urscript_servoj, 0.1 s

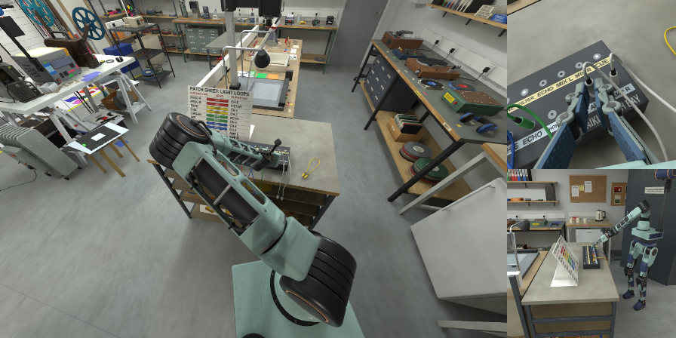R joints -47 65 -50 119 9 -19 57, 613 -104 945, 64 -47 -61, -59 -81 1, 10. Torso joints 456. Base. Camera -4 123 1588, 64 -10 -76, -16 -99 0
servoj([-0.8124, 1.1392, -0.8730, 2.0695, 0.1626, -0.3344, 1.0031])
rq_move(236)
set_torso([0.456])
set_base([0.000, 0.000, 0.0000])

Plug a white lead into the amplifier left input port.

servoj([-0.8066, 1.1530, -0.8663, 2.0621, 0.1673, -0.3365, 1.0051])
rq_move(255)
set_base([0.000, 0.000, -0.0001])
